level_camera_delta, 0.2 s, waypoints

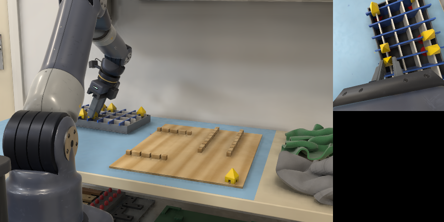R -234 319 1286, -39 91 17, 39 0 92, 23. Base. Camera 1171, 0 23 97, 100 -2 0

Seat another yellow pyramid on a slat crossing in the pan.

R500500500500500500508 B500500500
